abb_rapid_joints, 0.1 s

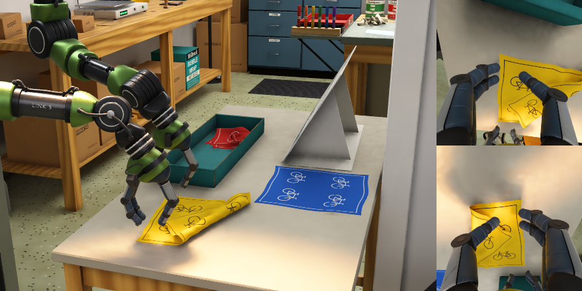R joints -22 -2 84 -14 -45 -157, 480 -83 50, -1 0 -100, -100 -9 1, 32, tips 0 -25 146, 12 24 146, -12 24 147. L joints -21 -8 90 -24 -49 -140, 446 114 49, -1 0 -100, 99 14 -1, 32, tips 0 25 145, 12 -24 147, -12 -24 147. Torso joints 795. Base. Camera 1006 -1127 621, -32 89 -34, 94 33 -1
T_ROB_R: MoveAbsJ [-21.6,-2.4,84.2,-14.4,-44.5,-156.9], vmax, fine, tool0;
T_ROB_R: g_MoveTo 31.8;
T_ROB_R: Set_thumb [0.0,-25.0,145.6];
T_ROB_R: Set_index [11.5,23.9,146.2];
T_ROB_R: Set_middle [-11.5,23.9,146.9];
T_ROB_L: MoveAbsJ [-21.3,-7.9,89.6,-24.4,-48.8,-139.8], vmax, fine, tool0;
T_ROB_L: g_MoveTo 31.9;
T_ROB_L: Set_thumb [0.0,25.0,145.4];
T_ROB_L: Set_index [11.5,-23.7,146.5];
T_ROB_L: Set_middle [-11.5,-24.3,146.5];
Set_torso [794.9];
Set_base [0.0,0.0,0.0];

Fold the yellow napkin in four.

T_ROB_R: MoveAbsJ [-21.5,-1.6,79.8,-14.0,-40.7,-157.9], vmax, fine, tool0;
T_ROB_R: g_MoveTo 31.6;
T_ROB_R: Set_thumb [0.0,-25.3,144.9];
T_ROB_R: Set_index [11.5,23.4,146.3];
T_ROB_R: Set_middle [-11.5,23.4,146.3];
T_ROB_L: MoveAbsJ [-20.5,-6.4,84.9,-24.5,-45.4,-139.7], vmax, fine, tool0;
T_ROB_L: g_MoveTo 32.1;
T_ROB_L: Set_thumb [0.0,25.2,145.3];
T_ROB_L: Set_index [11.5,-24.7,146.6];
T_ROB_L: Set_middle [-11.5,-23.8,146.5];
Set_base [0.0,-0.1,0.0];
